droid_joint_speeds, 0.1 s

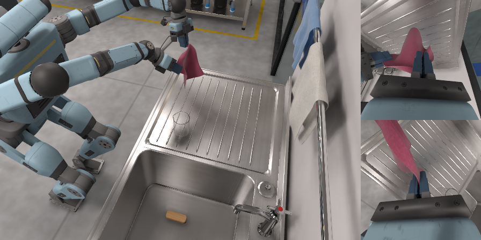R joints 119 -6 -115 77 -103 45 42, 671 201 1102, 67 35 -65, 69 -62 38, 2. L joints 102 53 -82 92 97 -88 9, 659 335 1142, 25 -19 -95, 54 84 -3, 2. Torso joints 217. Camera 944 -663 1831, -19 62 -76, 96 29 0

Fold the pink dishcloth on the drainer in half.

[0.08, -0.13, 0.02, -0.19, 0.51, 0.40, -1.22, 1.00, -0.14, 0.13, 0.11, 0.06, 0.06, 0.17, -0.71, 1.00, 0.000]
